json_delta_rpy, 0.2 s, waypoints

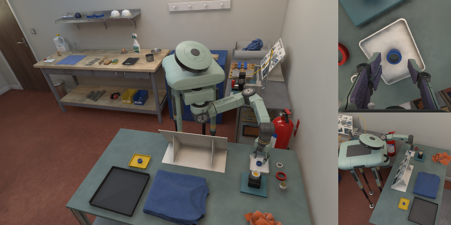R 603 276 903, 0 0 -100, -80 -59 0, 50. Base. Camera 1422 -311 1977, -80 6 -59, 15 98 -11

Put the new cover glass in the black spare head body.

{"arm": {"position": {"x": 0.0, "y": 0.0, "z": -8.0}, "rotation": {"roll": 0.0, "pitch": 0.1, "yaw": 0.0}}, "base": {"forward": -0.1, "left": 0.0, "turn_left": 0.0}}
